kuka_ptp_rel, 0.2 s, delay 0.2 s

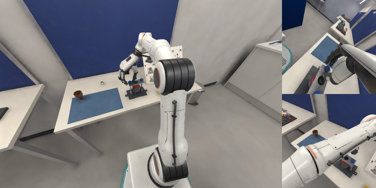R joints 5 21 77 -1 111 -141, 594 78 147, -1 -1 -100, -14 99 -1, 36, tips 21 38 176, 34 95 178, 9 95 178, -14 58 93, -30 56 84. Torso joints 364. Camera 20 136 592, 68 -17 -72, -25 -97 0

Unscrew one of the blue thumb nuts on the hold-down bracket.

PTP_REL {A1 0.26, A2 -4.55, A3 5.87, A4 4.92, A5 -10.24, A6 12.73}
GRIP(36.1)
